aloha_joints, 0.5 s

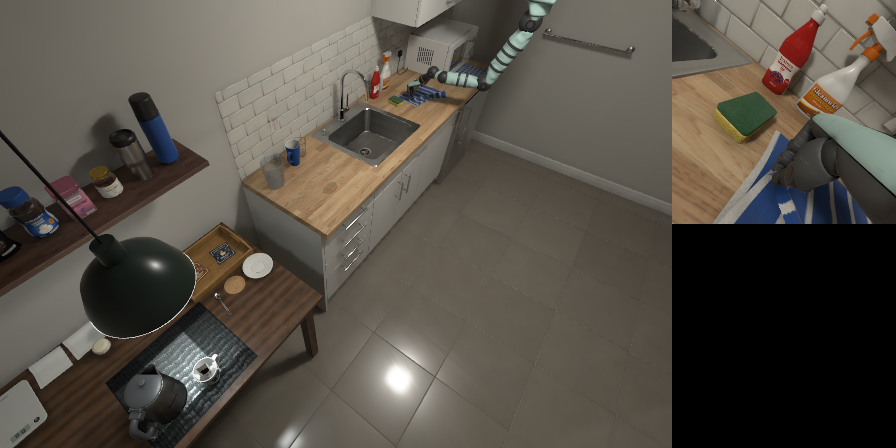R joints -18 13 85 19 -58 -4, 550 129 192, 4 0 -100, 100 3 4, 0, tips 14 37 126, 21 49 125, 5 48 126, -11 47 122, -28 48 109. Torso joints 533. Base. Camera -401 2166 1397, 40 -50 -77, -78 -62 -1
[-0.309, 0.225, 1.476, 0.332, -1.009, -0.067, 0.00, 0.014, 0.037, 0.126, 0.021, 0.049, 0.125, 0.005, 0.048, 0.126, -0.011, 0.047, 0.122, -0.028, 0.048, 0.109, 0.533, 0.000, 0.000, 0.000]

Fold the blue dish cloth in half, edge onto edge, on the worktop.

[-0.310, 0.245, 1.435, 0.334, -0.980, -0.055, 0.00, 0.016, 0.052, 0.122, 0.020, 0.043, 0.123, 0.005, 0.045, 0.124, -0.010, 0.047, 0.122, -0.029, 0.049, 0.109, 0.533, 0.000, 0.000, 0.000]
